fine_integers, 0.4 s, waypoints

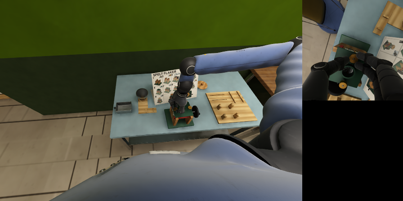R 474 -278 179, 0 0 -100, 98 21 0, 16, tips 0 -20 176, 15 20 178, -15 17 177. Base. Camera 125 -23 895, 53 -11 -84, -20 -98 0
47446,-27841,17887,-19722,-24401,39,1563,0,-1988,17556,1517,1952,17804,-1517,1698,17677,0,0,0

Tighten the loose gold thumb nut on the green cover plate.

47561,-27967,18048,-12505,-28775,43,1856,0,-2045,17610,1517,2040,17797,-1517,2007,17804,8,2,2
